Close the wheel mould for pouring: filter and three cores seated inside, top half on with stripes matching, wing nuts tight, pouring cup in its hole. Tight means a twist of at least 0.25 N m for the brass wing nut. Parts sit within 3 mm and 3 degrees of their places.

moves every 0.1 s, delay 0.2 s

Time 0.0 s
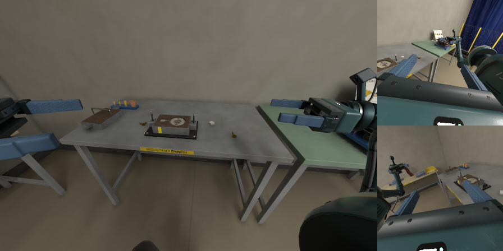C534 R561539325408507539539509591110e606599266 L454526292593506537537500407110e389590241

hold
B501501499
B503503497
B507507493
B511511489
B514514486
B517517483
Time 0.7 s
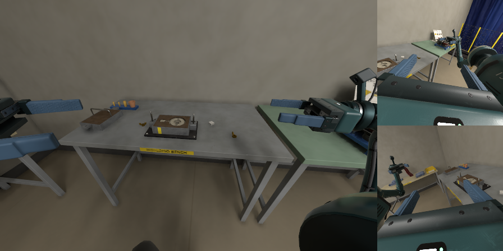C534 R561539325408507539539509591110e605599266 L454526292593506537537501407110e388590241

B521520479
B524523476
B527526474
B529529471
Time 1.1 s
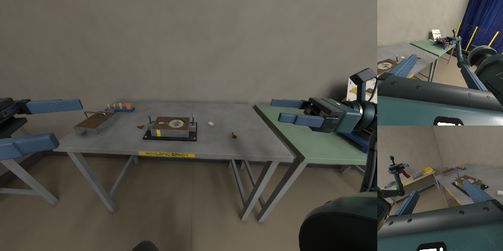C534 R561539325408507539539509591110e604599266 L454526292593506537537501407110e387590243

B531530468
B533532467
B536534465
B537535464
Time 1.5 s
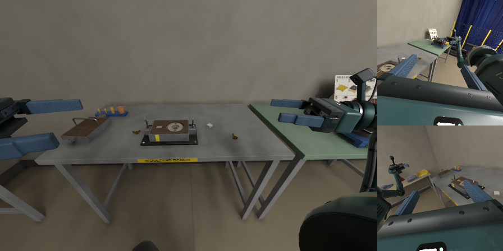C534 R561539325408507539540509591110e604599266 L454526292593506537537501407110e387590243

B538536462
B539537462
B540538461
B540538461
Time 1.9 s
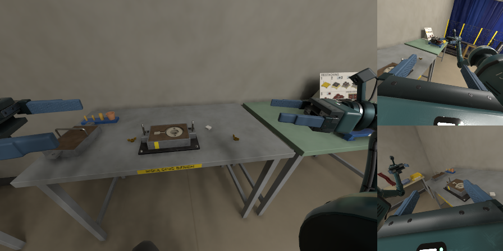C534 R561539325408507539540509591110e604599266 L454526292593506537537501407110e386590244

B539537461
B539536461
B538536462
B537535464
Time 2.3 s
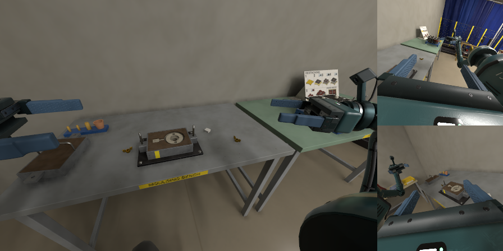C534 R561539325408507539540509591110e604599266 L454526292593506537537500407110e387590244

B535534465
B533532467
B531530469
B529528471
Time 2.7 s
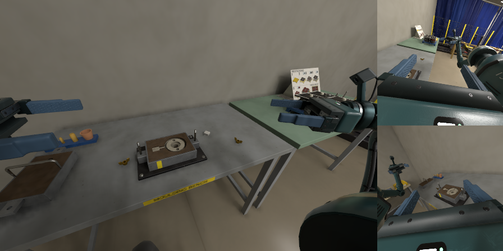C534 R561539325408507539540509591110e604599266 L454526292593506537537500407110e387590243

B527526473
B524523476
B521520480
B517517483
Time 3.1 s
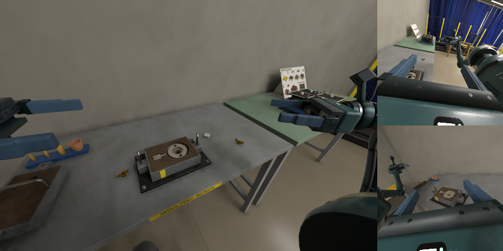C534 R561539325408507539540509591110e606599266 L454526292593506537537500407110e389590241

B514514486
B510511489
B507507493
B504504496
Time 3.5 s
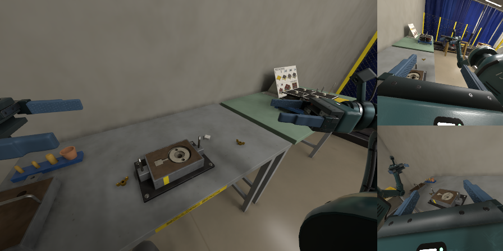C534 R561539325408507539540509591110e605599266 L454526292593506537537500407110e388590241

hold
hold
R499502502499501500460
R494512513495507497460
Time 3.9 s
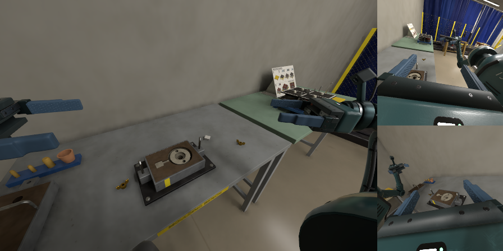C534 R561539325408507539539509591110e606599266 L454526292593506537537500407110e389590240

R488523526490513495460
R485530535487517493460
R484534539486519492465
R484536540485521492500
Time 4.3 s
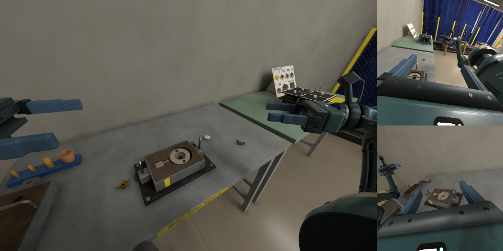C534 R557546332414516549551516584083e608598263 L454526292593506537537500407110e389590241

R484537539484521492500e514481510
R484537539484521492500e512476521
R485536539485521492500e509472530
R486536538485522492500e501474538
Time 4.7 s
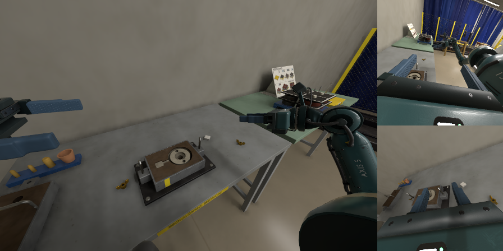C534 R550561349435539565576525560053e614590268 L454526292593506537537500407110e389590241

R488537538484522492500e486485545
R489536538484522492500e470497548
R487536538485522491500
R486535537485521491500
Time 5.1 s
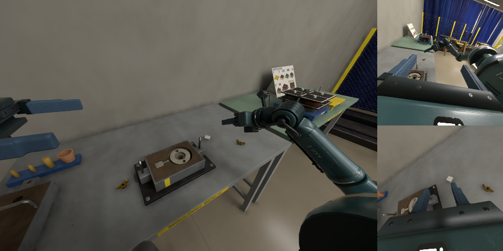C534 R544577366462561569593525528053e608583286 L454526292593506537537501407110e389590241

R485534536484521492500
R484534535484521492500e448494539
R484534533485521492500e453482537
R486532530485520492500e457474533
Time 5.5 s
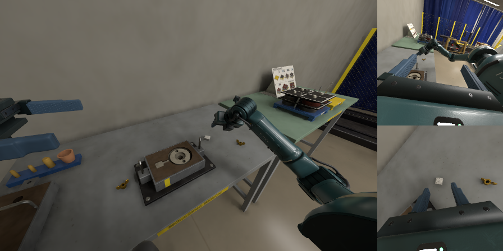C534 R537593381491580560598516493053e587584304 L454526292593506537537500407110e389590240

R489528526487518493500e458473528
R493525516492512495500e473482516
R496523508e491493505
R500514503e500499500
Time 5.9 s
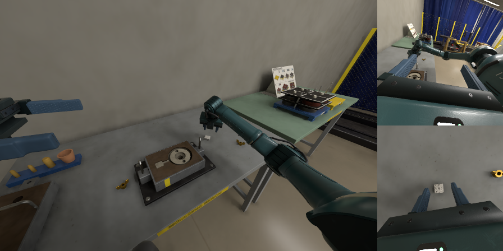C534 R531606393515590541594500465053e571574315 L454526292593506537537500407110e389590241

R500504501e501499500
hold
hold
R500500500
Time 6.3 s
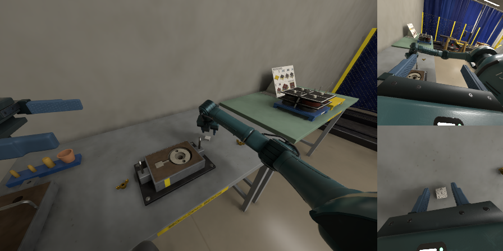C534 R531611394517590540593499463053e571573316 L454526292593506537537500407110e389590241

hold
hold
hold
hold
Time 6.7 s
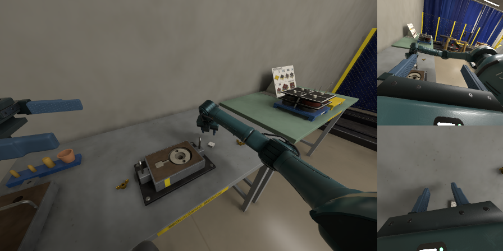C534 R531611394516590540593499463053e571573316 L454526292593506537537500407110e389590241

hold
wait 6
R501492495500487500500
R501485489500475500500
R502483486500470500500
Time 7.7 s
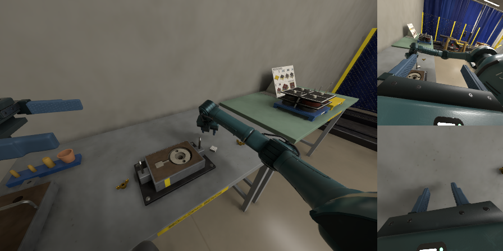C534 R531610393514590541596499470053e573573315 L454526292593506537537500407110e389590240

R501485485500469500500
R502487484500469501500
R502489482499470501500
R503494480499470500500
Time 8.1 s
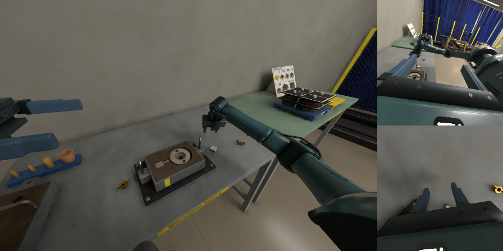C534 R532603387493590544599500516053e587572311 L454526292593506537537500407110e389590241

R504498479500470500500
R504502478500470500500
R504506478500469500500
R504511480500469500500
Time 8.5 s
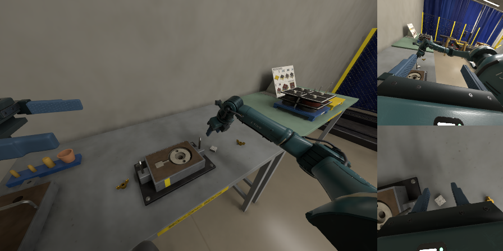C534 R533601378475590536582500557053e597570305 L454526292593506537537500407110e389590241

R504514483500472500500
R502518489499482500500
R501520494
R501514498
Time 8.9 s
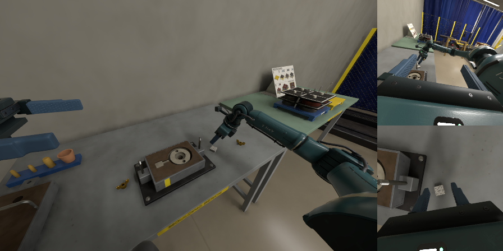C534 R534607371463590524554500584053e602571301 L454526292593506537537500407110e389590241

R501505499
hold
hold
hold
R498508499
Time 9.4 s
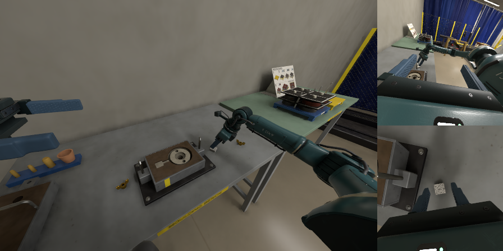C534 R535611370463590523554500584053e603572300 L454526292593506537537500407110e389590241

R496516498500501500500
R496519498
R498516499
R499509500
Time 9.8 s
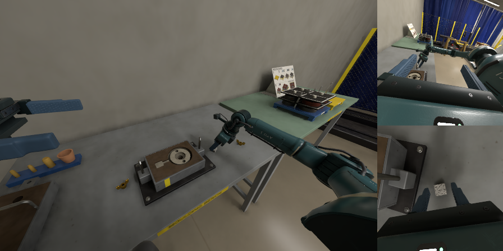C534 R534616369464590523555500584053e602574299 L454526292593506537537500407110e389590241

R500503500
hold
hold
R500500500500500500471
hold
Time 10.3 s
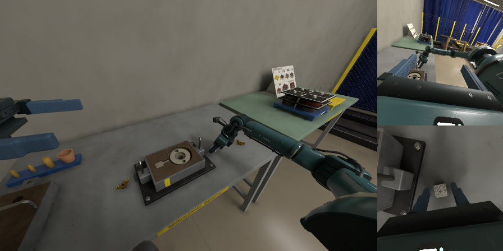C534 R533619369463590523555500584053e602575299 L454526292593506537537500407110e389590241

hold
hold
hold
hold
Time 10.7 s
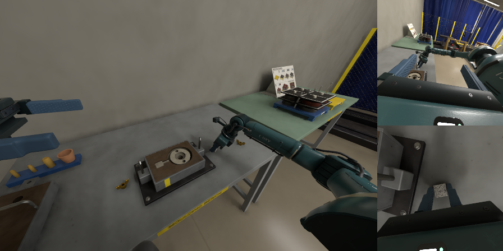C534 R533619369463590523555500584029e602575299 L454526292593506537537500407110e389590241

hold
R500500500500500500494
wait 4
R499490495500501500500
R497478488500503500500
R493471476500505500500
R488471466500506500500
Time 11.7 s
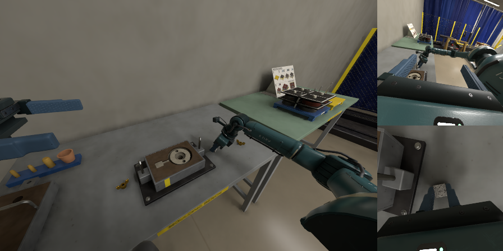C534 R533616368464590524556500583029e604573298 L454526292593506537537500407110e389590240

R483472462499507500500
R478474463499508500500
R469479467499508500500
R460485472499508500500
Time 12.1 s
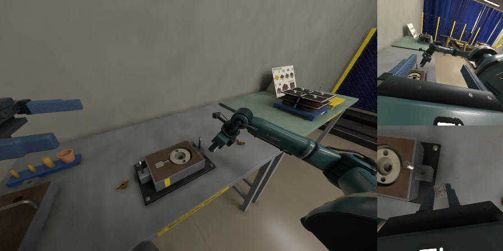C534 R526602352467590528565500576029e606570298 L454526292593506537537500407110e389590241

R454491479500509500500
R451495483500509500500
R450498486500508500500
R450499489500508500500
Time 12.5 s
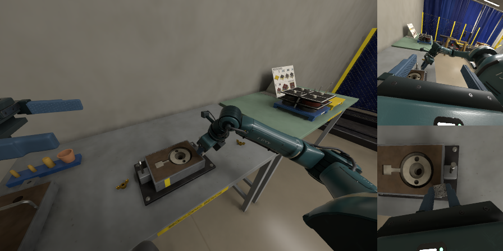C534 R507597342471590532574500567029e591575307 L454526292593506537537500407110e389590241

R450500490500508500500
R450500490500509500500
R451500489500508500500e448497511
R456500490500507501500e457490509
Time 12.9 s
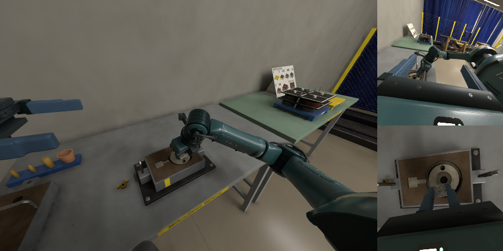C534 R488597338475590535581500558029e568577315 L454526292593506537537500407110e389590241

R470506493500504501500
R484511496
R494510498
hold
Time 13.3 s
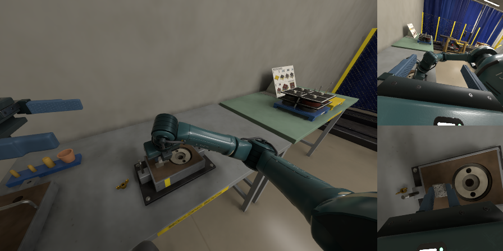C534 R472598334478590537586500551029e555576317 L454526292593506537537500407110e389590241

R500500500500500500500
hold
R500500500
hold
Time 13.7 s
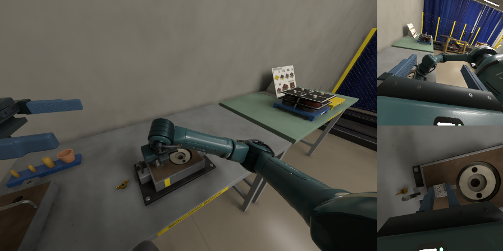C534 R471600334477590537586501551029e555576316 L454526292593506537537500407110e389590241

hold
R500501500499500496500
R500503500498500492500e489489504
R499503500498500491500e489485506
R500503500499501493500
R500503500
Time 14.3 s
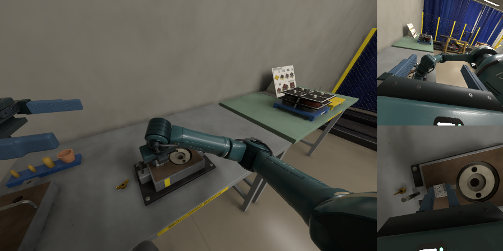C534 R471601334484592535586495551029e551573318 L454526292593506537537500407110e389590241

R500504500500500499500
R499503500
R498502500
R498501500500500503500
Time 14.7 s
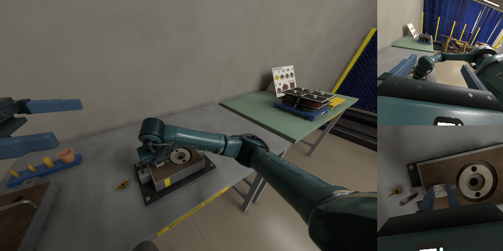C534 R471602334489593535586491551029e549572318 L454525292593506537537500407110e389590241

R499501500501500507500
R500502500502500508500
R500503500502500507500
R501503500501500505500
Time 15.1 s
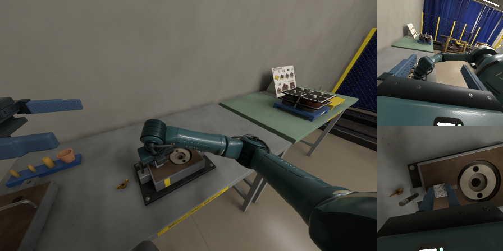C534 R470603334483592536586496551029e553574317 L454525292593506537537500407110e388590241

hold
R500501500
hold
hold
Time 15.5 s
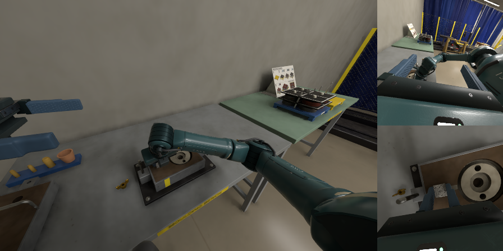C534 R470603334478590537586500551029e555575317 L454525292593506537537500407110e389590241

R500501500500500500519
hold
hold
hold
hold
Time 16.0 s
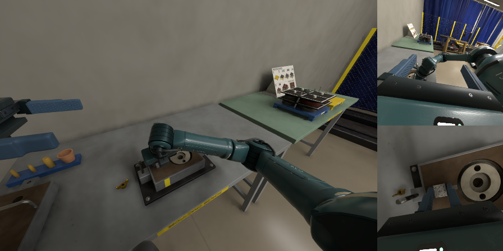C534 R471603334478590537586500551042e555575317 L454525292593506537537501407110e388590241

hold
hold
hold
R501489500 L484509506496494501460
R505476500 L468518512491488502460
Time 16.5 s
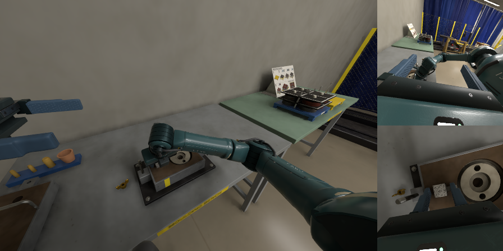C534 R471603334478590537586500551048e555575317 L453526293592507538538500408109e388590241

R518469502500503500500 L457524515489484503460
R532470504500506499500e524477507 L454526516488482504460
R540469505500507500500e533469507 L453527518487481504460
R543467505500507500500e539463505 L452527517487481504460
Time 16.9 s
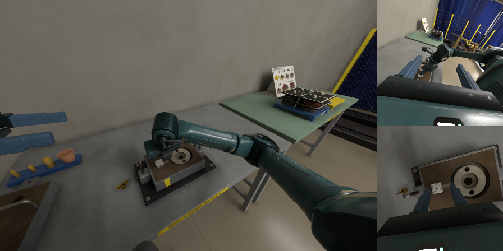C534 R478592335479590538588500547048e560569319 L437535299582516555557489419077e384590228

R544467505500508499500e539464501 L450528517487481504466
R544467505500508499500e538464497 L450527516487481504500
R544468505500508500500e541463492 L450527516487481504500
R546470505499508500500 L450528516487481504500
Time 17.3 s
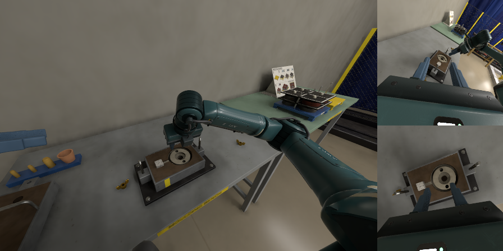C534 R497578337484590541593500537048e577554319 L415547306562533571578479441041e380586217

R548473505499508500500 L450527515487481504500
R550478505500508499500e539485480 L450528515487481504500e492488495
R552483505500508499500e543483474 L450527514488481504500
R553487506500508500500 L449527514488481504500
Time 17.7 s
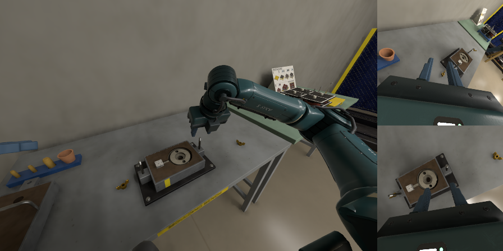C534 R520565339490590543597500524048e594544312 L391561314536552577593474474034e377580213

R553492506500507500500 L449527513487481504500
R554496506500507500500 L449527513487481503500
R555499506500508500500 L449527512487480503500
R555500506500509499500 L449527512487480504500
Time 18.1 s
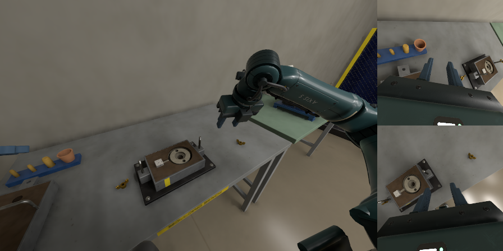C534 R541562342493590544599500515048e612542298 L372571319515566573597476502034e374574215

R554500506500509499500 L449527512488481504500
R552501505500508500500 L450527512488481504500
R545500504500505500500 L450527511487481504500
R535500504500503500500 L451527511487481504500
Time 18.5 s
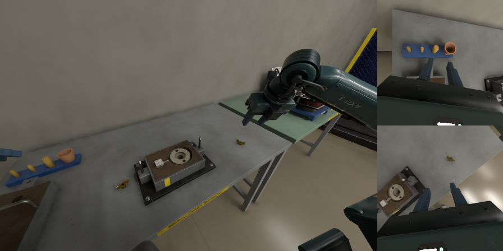C534 R564562344499590544600500502048e624542282 L350583324492580560593485533034e373571225

R519500503 L454526510488481503500
R506500501 L461525509489482503500
R501500500 L475524507493489503500
L489522505
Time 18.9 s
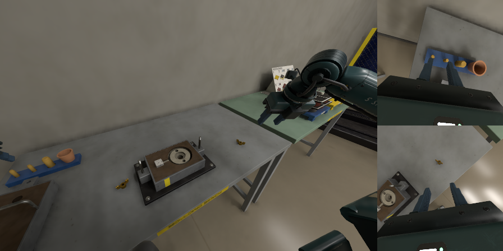C534 R574562345500590544600500500048e627542275 L329595328473589538580498561034e376568241

L497513502
L500505501
hold
hold
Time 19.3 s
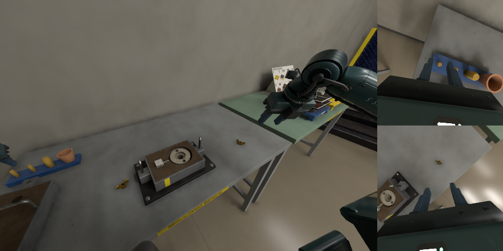C534 R574562345500590544600500500048e627542275 L327600329472589537579500561034e378568244

hold
hold
hold
L500500501
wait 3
L500508501
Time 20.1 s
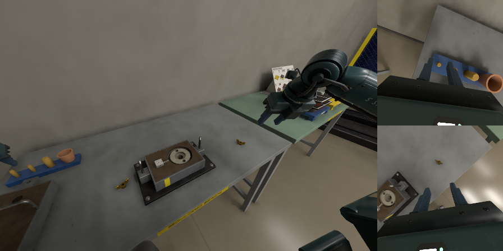C534 R574562345500590544600500500048e627542275 L327600329472589537579500561034e378568244

L500517501
L500521501
L500517500
L500510500
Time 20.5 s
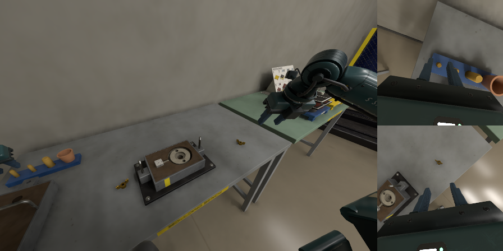C534 R574562345500590544600500500048e627542275 L327607330472589537579500561034e379570244

hold
hold
hold
L500500500500500500475
hold
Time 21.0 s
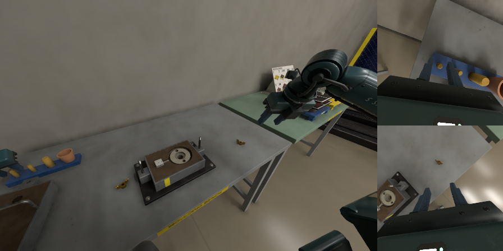C534 R574562345500590544600500500048e627542275 L327608330472589537579500561034e379571244

hold
hold
hold
hold
